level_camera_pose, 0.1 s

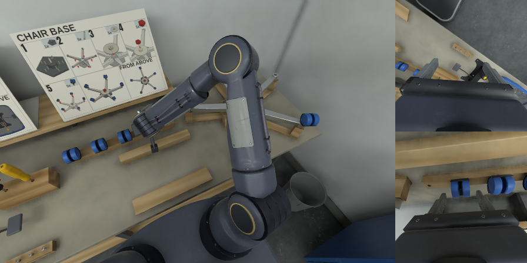R -212 624 458, -26 80 55, -91 0 -42, 72. L -492 424 -22, 0 100 0, -58 0 -81, 110. Base. Camera 1507, 0 82 57, 100 0 0
R447656364474580555409500458072 L377606245500600500442500419110 B500500500

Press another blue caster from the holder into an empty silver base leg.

R446662368474579555410500457072
